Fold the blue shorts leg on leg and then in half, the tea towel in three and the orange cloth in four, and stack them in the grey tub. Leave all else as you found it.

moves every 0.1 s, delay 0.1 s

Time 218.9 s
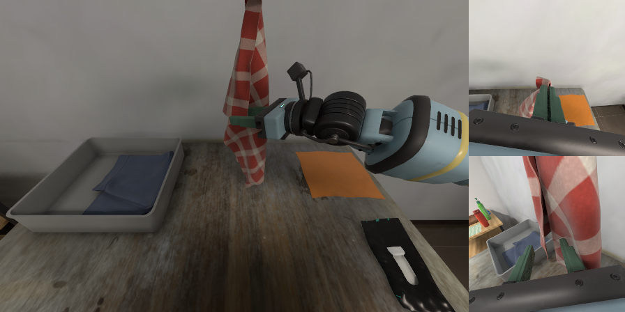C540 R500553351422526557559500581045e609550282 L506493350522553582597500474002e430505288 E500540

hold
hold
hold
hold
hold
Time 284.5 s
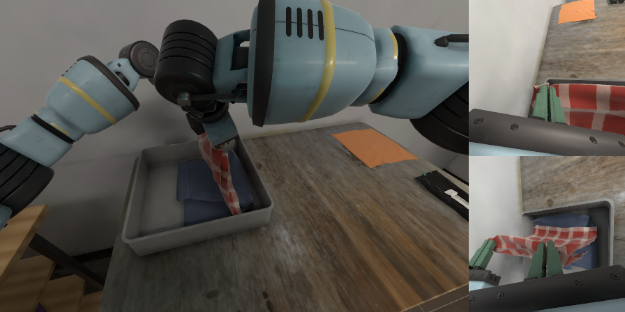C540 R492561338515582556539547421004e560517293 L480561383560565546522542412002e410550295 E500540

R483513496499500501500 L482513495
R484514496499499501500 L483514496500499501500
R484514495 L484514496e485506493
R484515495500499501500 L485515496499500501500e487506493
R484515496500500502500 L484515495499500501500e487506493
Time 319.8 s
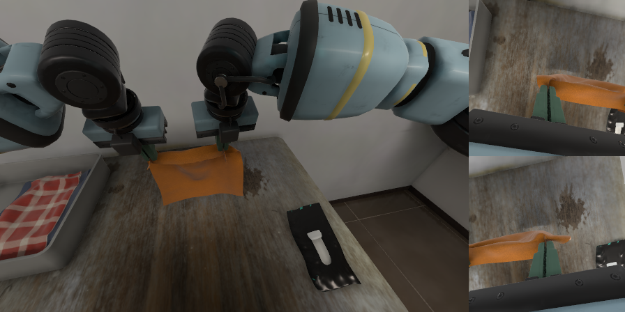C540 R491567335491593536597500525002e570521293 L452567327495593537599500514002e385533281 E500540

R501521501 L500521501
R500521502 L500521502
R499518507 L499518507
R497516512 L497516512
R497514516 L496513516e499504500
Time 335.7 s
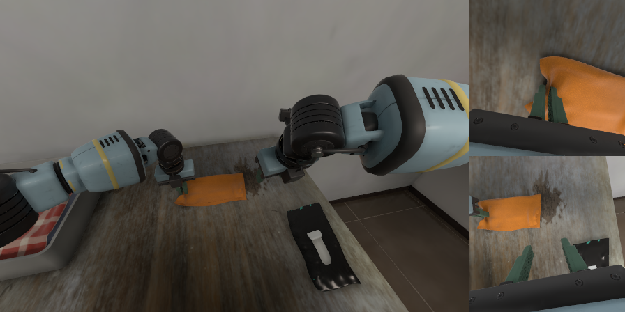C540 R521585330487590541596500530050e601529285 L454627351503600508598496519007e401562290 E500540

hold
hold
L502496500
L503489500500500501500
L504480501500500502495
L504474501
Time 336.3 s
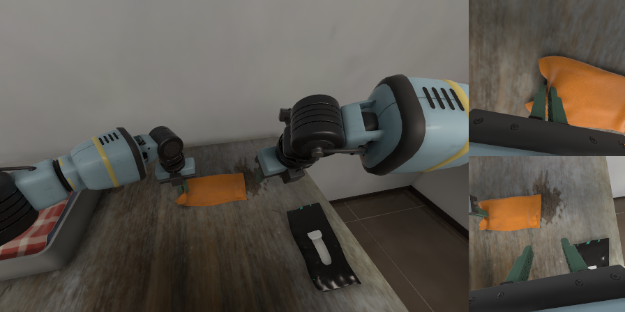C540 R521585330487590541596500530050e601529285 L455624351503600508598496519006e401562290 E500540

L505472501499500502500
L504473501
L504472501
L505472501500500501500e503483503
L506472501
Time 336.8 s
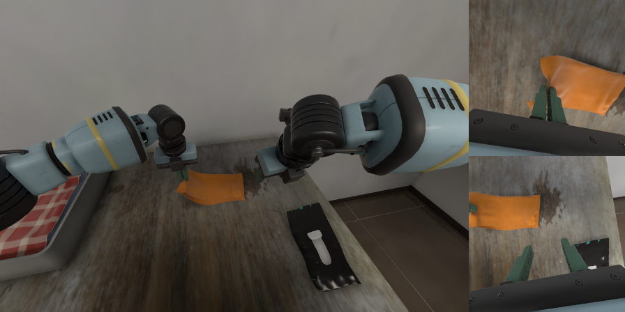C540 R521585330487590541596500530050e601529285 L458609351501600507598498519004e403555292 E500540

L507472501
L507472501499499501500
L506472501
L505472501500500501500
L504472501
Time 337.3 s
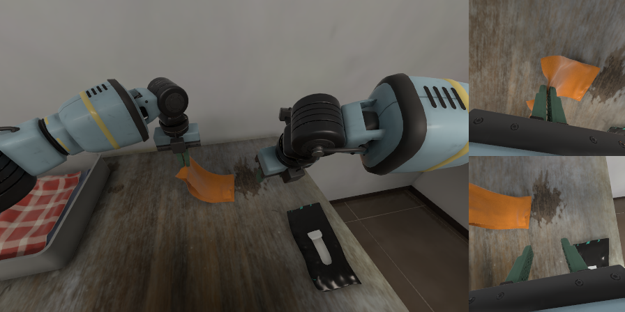C540 R521585330487590541596500530050e601529285 L461594352499600507598500520004e407547294 E500540

L503472501
L502473501
L499472501e503483500
L496472500e501483499
L492472499e497485497
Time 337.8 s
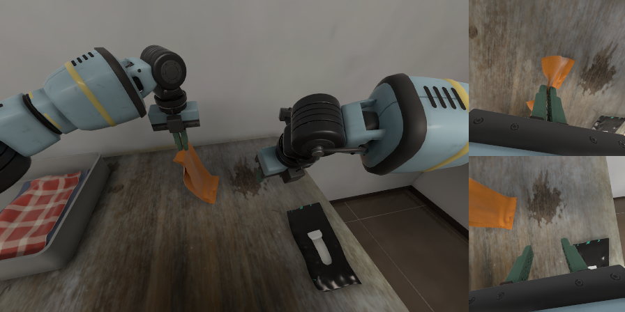C540 R521585329487590541596500530050e601529285 L462579352499600507598500520004e409539294 E500540

L490474499500501500500
L488476498500501501500
L488475498
L486476499501501500500
L483478499
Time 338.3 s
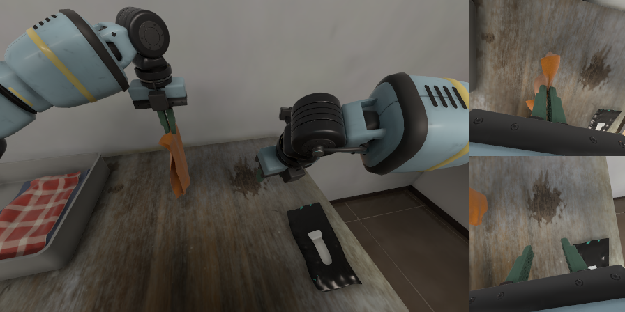C540 R521585329487590541596500530050e601529285 L456564351498600507598500519004e407532293 E500540

L481479499
L480479499500501501500e490483491
L478482499500502501500e488480489
L477483498
L476486498501501500500
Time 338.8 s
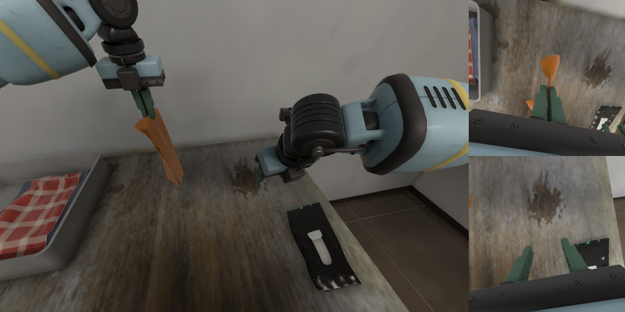C540 R521585330487590541596500530050e601529285 L445554351498600508599500516004e402524289 E500540

L475486499501502500500
L474489499e487491490
L474490500500502501500e489489490
L473491499e488492490
L472494499501502500500
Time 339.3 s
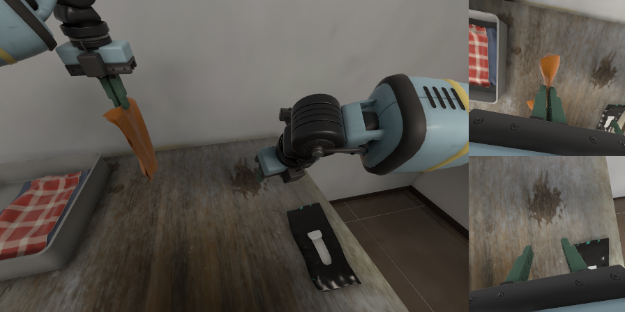C540 R521585330487590541596500530050e601529285 L431547351498600509599500513004e395520284 E500540

L472495499501502500500
L473496500500502500500
L479498500
L485499500500501501500
L492500499
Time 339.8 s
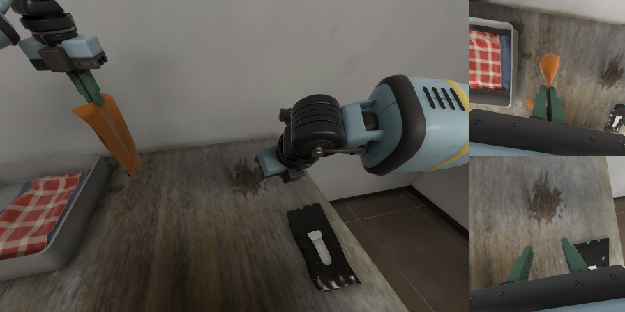C540 R521585330487590541596500530050e601529285 L419546350499599510599500510004e389520280 E500540

hold
L500500500
hold
hold
hold
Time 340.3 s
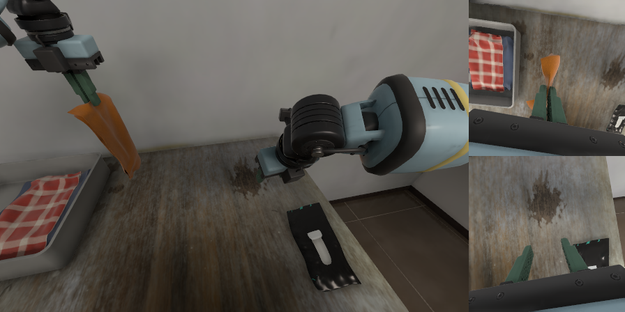C540 R521585330487590541596500530050e601529285 L417545350498599510600501510004e388521280 E500540

hold
hold
hold
hold
hold
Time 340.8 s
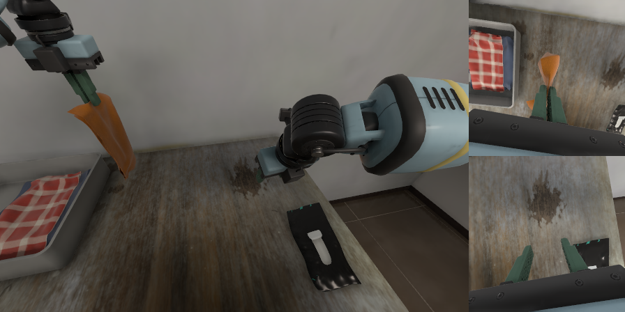C540 R521585330487590541596500530050e601529285 L417545350498599510600501510004e388521280 E500540

hold
hold
hold
hold
hold
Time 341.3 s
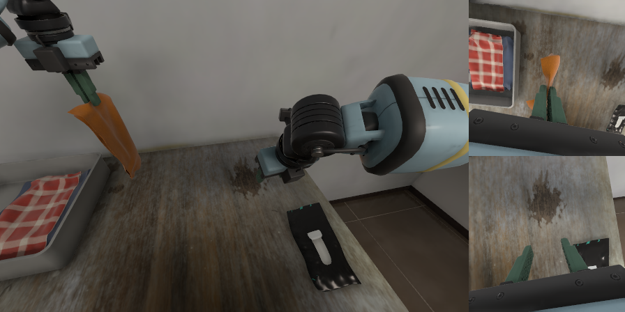C540 R521585330487590541596500530050e601529285 L417545350498599510600501510004e388521280 E500540

hold
hold
hold
hold
hold
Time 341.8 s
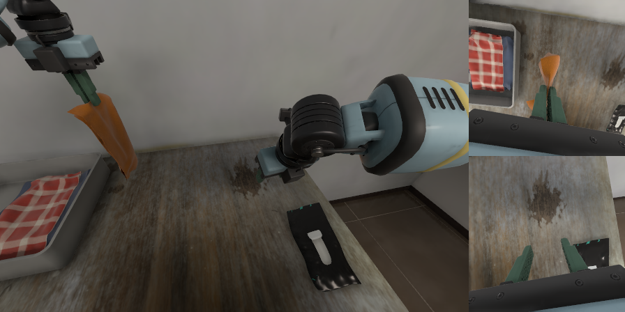C540 R521585330487590541596500530050e601529285 L417545350498599510600501510004e388521280 E500540

hold
hold
hold
hold
hold
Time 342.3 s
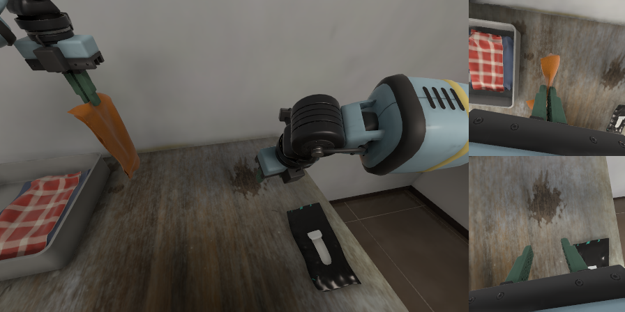C540 R521585330487590541596500530050e601529285 L417545350498599510600501510004e388521280 E500540

hold
hold
hold
hold
B500501500
B499505501
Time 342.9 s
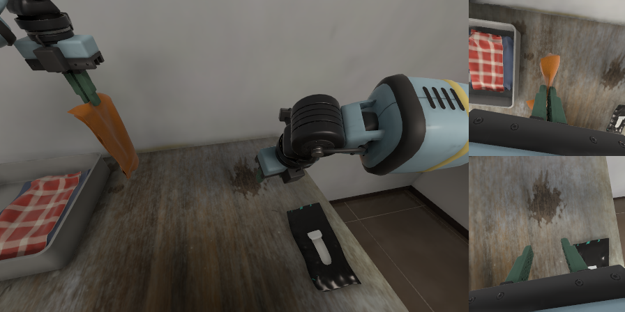C540 R521585330487590541596500530050e601529285 L417545350498599510600501510004e388521280 E500540

B498509502
B498514503
B497518503
B497521504
B496525505
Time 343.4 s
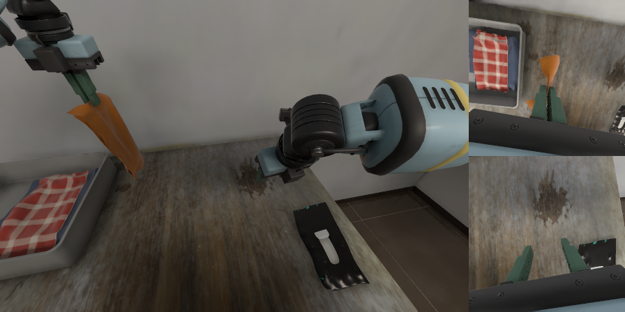C540 R521585330487590541596500530050e601529285 L417545350498599510600501510004e388521280 E500540

B495528506
B494531506
B494533506
B494535507
B494536507
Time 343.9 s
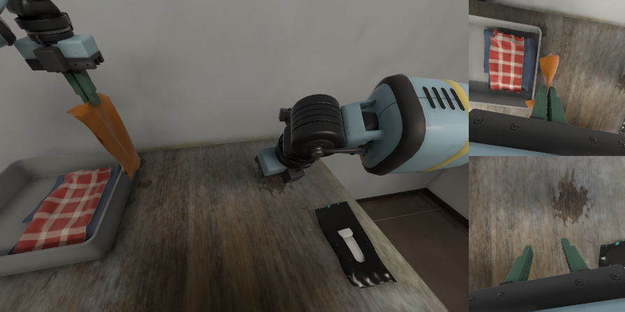C540 R521585330487590541596500530050e601529285 L417545350498599510600501510004e388521280 E500540

B494537507
B494538508
B494538508
B494538507
B493537507
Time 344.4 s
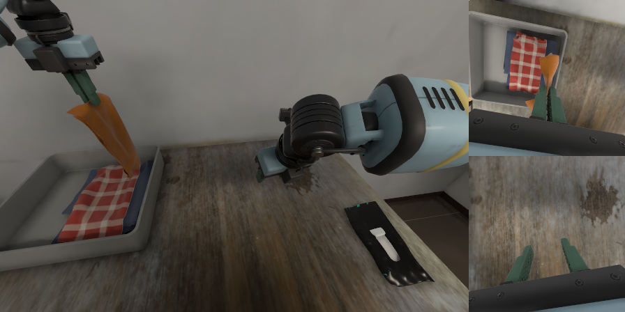C540 R521585330488590541596500530050e601529285 L417545350498599510600501510004e388521280 E500540

B493536507
B494534507
B495532506
B495529506
B496525505
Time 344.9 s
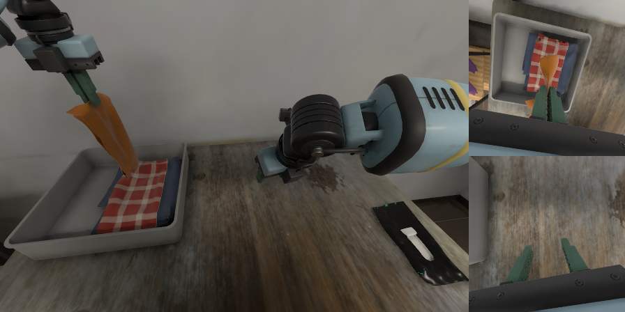C540 R521585330488590541596500530050e601529285 L417545350499599510600500510004e388521280 E500540

B497522504
L501500500500500500500 B497519504
B497515503
B498511502
B499506501
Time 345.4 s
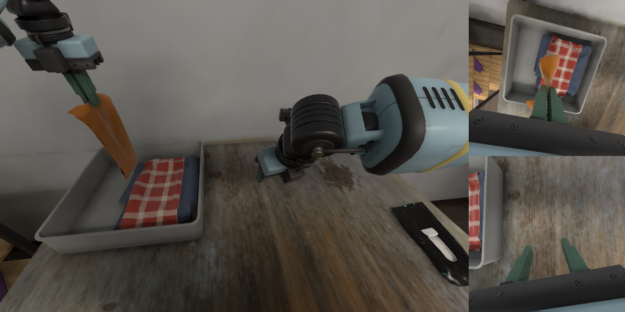C540 R521585330488591541596500530050e602529285 L417546350499599510600500510004e388521280 E500540

hold
hold
L501499500
hold
hold
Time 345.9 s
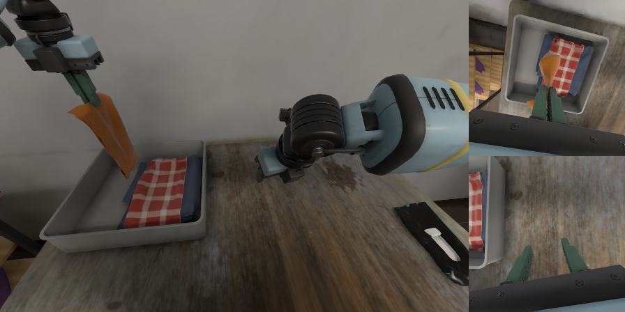C540 R521585330487590541596500530050e601529285 L417546350499599510600500509004e388521280 E500540

hold
hold
hold
hold
hold
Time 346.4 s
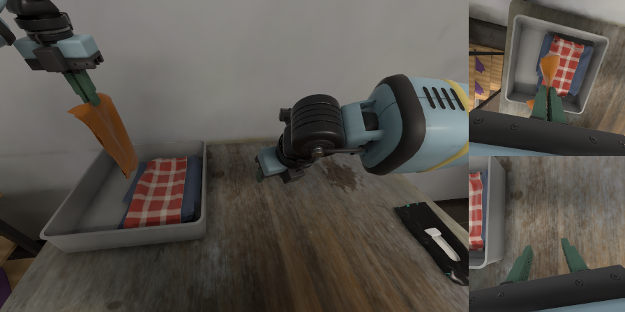C540 R521585330487590541596500530050e601529285 L417545350499599510600500510004e388521280 E500540

hold
hold
hold
hold
hold
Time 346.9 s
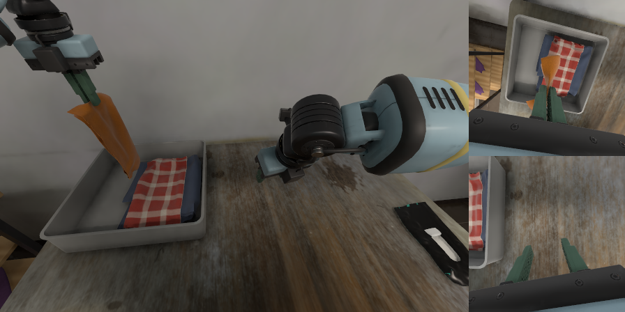C540 R521585330487590541596500530050e601529285 L417545350499599510600500510004e388521280 E500540

hold
hold
hold
hold
hold
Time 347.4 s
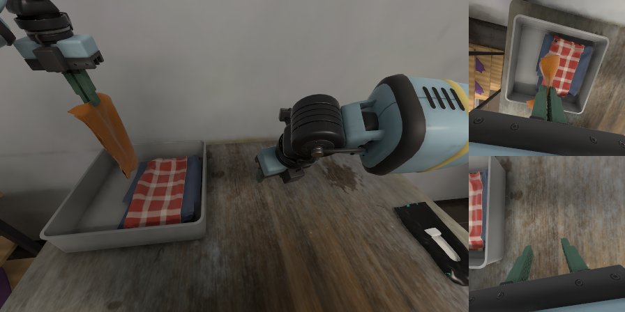C540 R521585330487590541596500530050e601529285 L417545350499599510600500510004e388521280 E500540

hold
hold
hold
hold
hold
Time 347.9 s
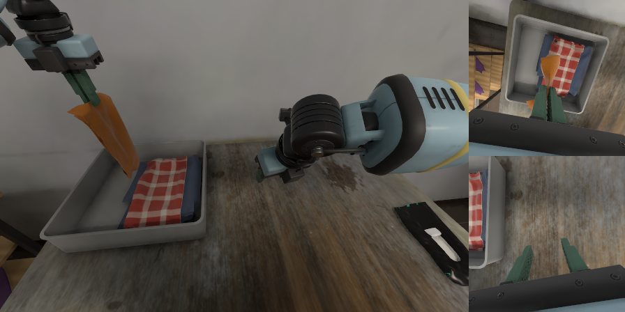C540 R521585330487590541596500530050e601529285 L417545350499599510600500510004e388521280 E500540

L498504499
L496509498
L495515497499500500500
L496518498
L497520499
